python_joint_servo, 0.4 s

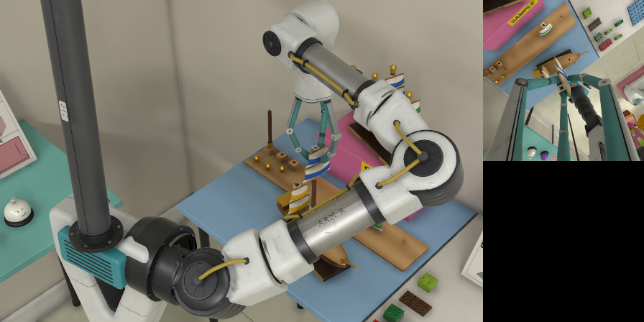R joints 132 44 -94 115 124 -105 -117, 473 -179 297, -6 -11 -99, -98 -17 8, 15, tips 0 -11 199, 13 8 199, -12 8 199. Torso joints 280. Base. Camera -501 -653 1230, 62 43 -66, 53 -84 -4
arm.servo_j([2.298, 0.772, -1.642, 2.007, 2.160, -1.836, -2.047])
arm.gripper.move(0.015)
arm.move_thumb(0.000, -0.011, 0.199)
arm.move_index(0.013, 0.008, 0.199)
arm.move_middle(-0.012, 0.008, 0.199)
torso.move(0.280)
base.move(0.000, 0.000, 0.000)

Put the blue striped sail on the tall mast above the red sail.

arm.servo_j([2.287, 0.771, -1.648, 2.016, 2.146, -1.828, -2.038])
arm.gripper.move(0.000)
arm.move_thumb(0.000, -0.008, 0.198)
arm.move_index(0.004, 0.004, 0.196)
arm.move_middle(-0.004, 0.006, 0.197)
